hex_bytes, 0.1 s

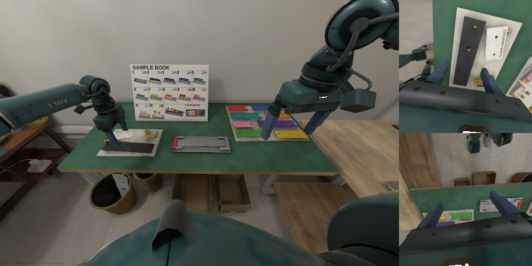R 220 224 244, 0 100 0, -99 0 -16, 110. L -335 389 404, -4 100 0, 6 0 100, 74. Base. Camera 1363, 0 68 73, 100 0 0

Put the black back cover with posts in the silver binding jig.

80080080080080080000081980887280981B80053C800800800
